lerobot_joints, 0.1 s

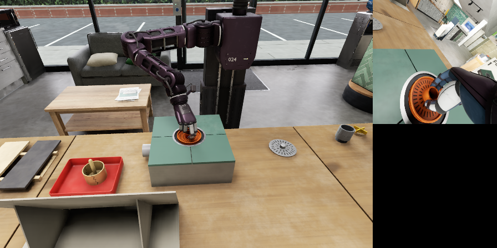R joints 83 80 -103 122 57 -41 35, 434 -260 109, 0 0 -100, 93 38 0, 24, tips 13 20 104, 19 57 105, 5 56 105, -8 36 47, -18 35 42. Torso joints 731. Base. Camera 1027 -313 567, -82 6 -57, 8 100 -1
{"j1.pos": 82.8, "j2.pos": 79.5, "j3.pos": -103.1, "j4.pos": 122.5, "j5.pos": 56.5, "j6.pos": -41.1, "j7.pos": 34.6, "grip.pos": 30, "thumb_x.pos": 12.6, "thumb_y.pos": 20.2, "thumb_z.pos": 104.4, "index_x.pos": 19.5, "index_y.pos": 56.9, "index_z.pos": 105.3, "middle_x.pos": 4.7, "middle_y.pos": 56.4, "middle_z.pos": 105.2, "ring_x.pos": -8.5, "ring_y.pos": 35.9, "ring_z.pos": 46.9, "little_x.pos": -18.3, "little_y.pos": 35.1, "little_z.pos": 42.4, "t1.pos": 730.6, "forward.pos": 0.0, "left.pos": 0.0, "turn_left.pos": 0.0}

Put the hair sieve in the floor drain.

{"j1.pos": 82.3, "j2.pos": 79.3, "j3.pos": -103.3, "j4.pos": 122.3, "j5.pos": 55.8, "j6.pos": -40.7, "j7.pos": 35.0, "grip.pos": 11, "thumb_x.pos": 14.5, "thumb_y.pos": 37.2, "thumb_z.pos": 100.1, "index_x.pos": 18.2, "index_y.pos": 48.1, "index_z.pos": 103.1, "middle_x.pos": 4.7, "middle_y.pos": 48.7, "middle_z.pos": 102.6, "ring_x.pos": -9.0, "ring_y.pos": 35.3, "ring_z.pos": 47.4, "little_x.pos": -17.9, "little_y.pos": 35.1, "little_z.pos": 42.3, "t1.pos": 730.6, "forward.pos": 0.0, "left.pos": -0.2, "turn_left.pos": 0.0}
